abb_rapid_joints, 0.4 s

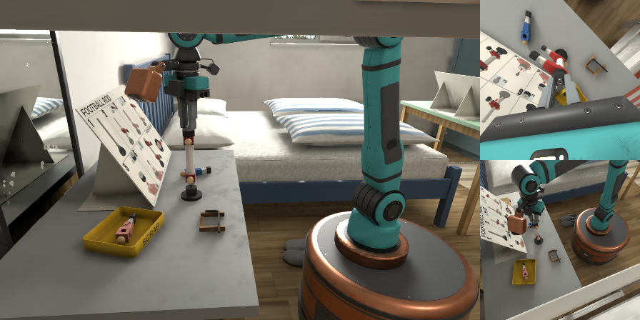R joints -25 7 90 0 82 -37, 673 283 211, 0 0 -100, -88 47 -1, 19. Camera 451 1026 414, 11 -92 -37, -99 -12 2
MoveAbsJ [-24.9,7.3,90.1,-0.3,82.2,-37.0], vmax, fine, tool0;
g_MoveTo 18.8;

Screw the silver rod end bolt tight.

MoveAbsJ [-24.9,7.4,89.9,0.0,82.5,-94.4], vmax, fine, tool0;
